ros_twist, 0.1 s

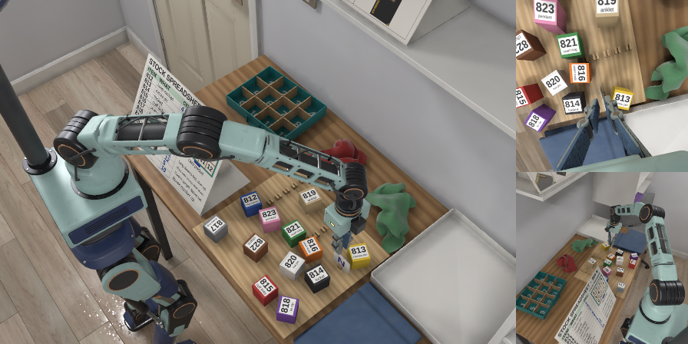R 466 -460 919, 0 1 -100, 100 6 0, 14. Base. Camera -92 -991 2251, 31 51 -80, 83 -56 -4

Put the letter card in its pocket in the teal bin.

twist: {linear: {x: -0.006, y: 0.005, z: -0.041}, angular: {x: 0.00, y: 0.00, z: 0.00}}
gripper: {position: 0.014}
cmd_vel: {linear: {x: 0.000, y: 0.000}, angular: {z: 0.00}}
